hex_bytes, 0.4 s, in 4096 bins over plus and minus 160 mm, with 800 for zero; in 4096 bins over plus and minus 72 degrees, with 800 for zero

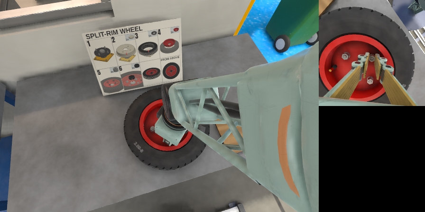R 56 679 178, -1 100 0, -54 0 -84, 18. Base. Camera 1575, 1 91 42, 100 -1 0

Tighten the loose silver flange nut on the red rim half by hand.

7FE7FB804803803B3DD09800800800
